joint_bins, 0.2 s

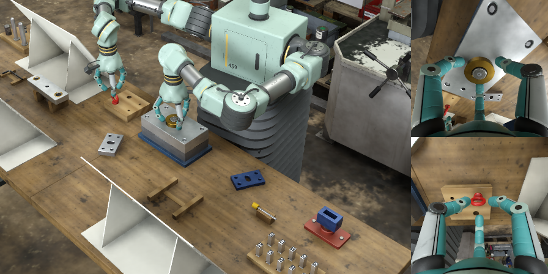R joints 129 82 -124 129 -120 112 -42, 329 -404 92, 0 0 -100, -64 -77 0, 38, tips 0 -27 147, 23 13 147, -24 14 146. L joints 89 -3 -78 104 -134 127 117, 355 -105 103, 0 0 -100, 57 82 1, 64, tips 0 41 146, 34 -20 146, -35 -20 146. Torso joints 323. Camera 1532 829 1243, -64 -44 -63, -57 82 1

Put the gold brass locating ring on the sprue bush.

128 128 128 128 128 128 128 69 128 128 128 128 128 128 128 128 128 131 128 130 128 130 130 128 146 128 129 128 131 126 128 125 126 128 128
